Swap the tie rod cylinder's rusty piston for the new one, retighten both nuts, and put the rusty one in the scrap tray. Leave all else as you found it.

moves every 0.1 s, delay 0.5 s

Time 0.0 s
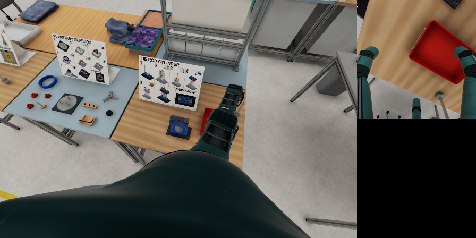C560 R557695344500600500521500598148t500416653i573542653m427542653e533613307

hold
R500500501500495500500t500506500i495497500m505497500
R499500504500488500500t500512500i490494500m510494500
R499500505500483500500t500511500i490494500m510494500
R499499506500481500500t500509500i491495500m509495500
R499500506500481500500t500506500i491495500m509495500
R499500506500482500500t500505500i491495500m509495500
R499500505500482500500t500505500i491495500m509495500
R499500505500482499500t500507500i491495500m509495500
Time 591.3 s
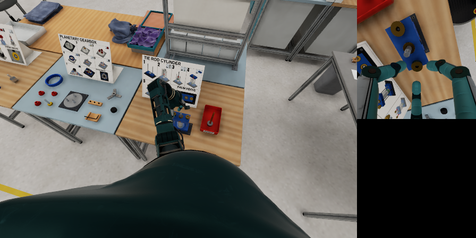C560 R491686367500600500406500465045t500470652i526515652m474515653e489631296

R500479500499493500500t500484500i514508500m486508500
R499479499499493500500t500483500i515509500m484509500
R490481497500490500500t500487500i512507500m488507500
R480485495500487500500
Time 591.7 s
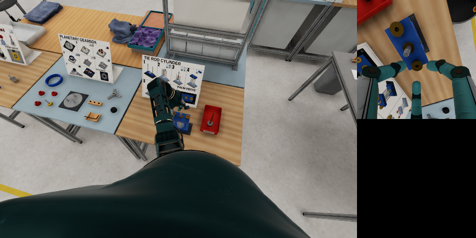C560 R491685367500600500406500466045t500469652i527515652m474515653e489631296

R476487495500485500500
R476487495500485500500
R476488495500485500500
R476488495500485500500
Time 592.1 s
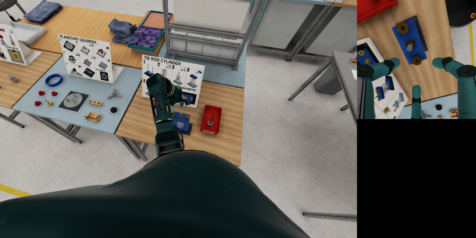C560 R490676367500600500410500456080t500451653i541524653m459524653e488631295

R476488495500485501500
R476488495500486501500
R475488495499486500500
R476488496500486500500
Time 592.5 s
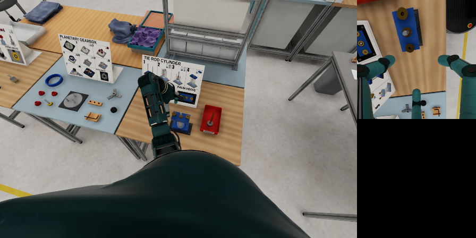C560 R480670365501600500422501437090t500447653i546527653m454527653e485632293

R485492497500491500500
hold
hold
hold
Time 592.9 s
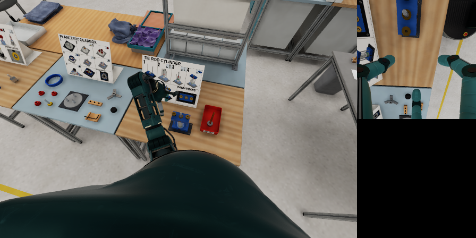C560 R469665362500600500438500422091t500447653i546527653m454527653e481632291

hold
hold
hold
hold
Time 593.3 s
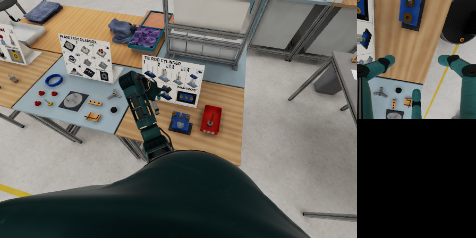C560 R464662361501600500447500415091t500447653i546527653m454527653e479632291

hold
hold
hold
hold
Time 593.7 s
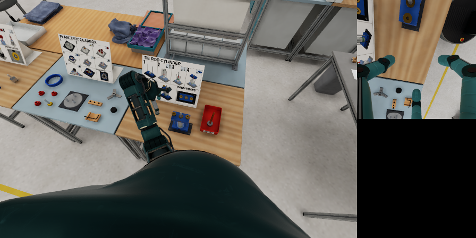C560 R464662361500600500447500415091t500447653i546527653m454527653e479632291

hold
hold
hold
hold
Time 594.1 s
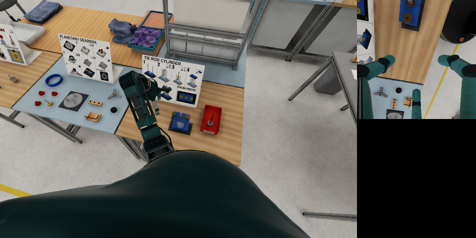C560 R464662361500600500447500415091t500447653i546527653m454527653e479632291

hold
hold
hold
hold
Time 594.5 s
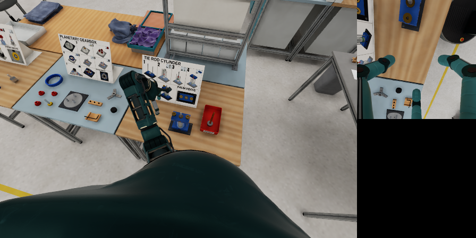C560 R464662361500600500447500415091t500447653i546527653m454527653e479632291

done
